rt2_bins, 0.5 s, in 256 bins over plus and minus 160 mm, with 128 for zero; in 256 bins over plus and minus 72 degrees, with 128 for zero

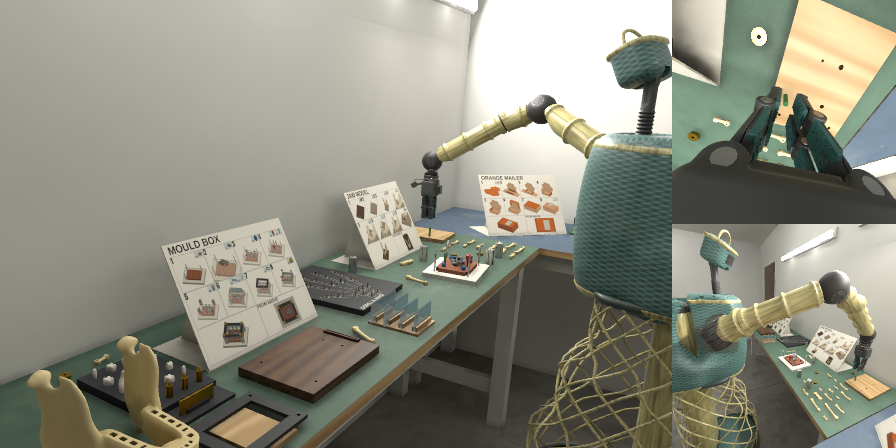R 893 -314 979, -1 0 -100, 14 -99 0, 18. Base. Camera -273 1917 1487, 58 -78 -22, -79 -61 4

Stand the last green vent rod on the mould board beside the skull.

0 131 124 113 128 128 128 214 128 128 128
